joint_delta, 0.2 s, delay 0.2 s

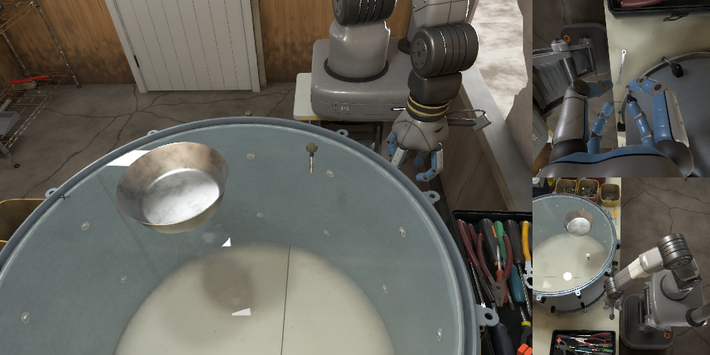R joints -15 21 124 0 35 62, 321 81 252, -1 -1 -100, 68 -73 0, 35, tips 0 -24 123, 24 0 123, 0 24 123, -24 0 123. Torso joints 330. Camera 822 -83 751, -68 -13 -72, -11 99 -8

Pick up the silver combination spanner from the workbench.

R504721485501290597501t500500500i500500500m500500500r500500500
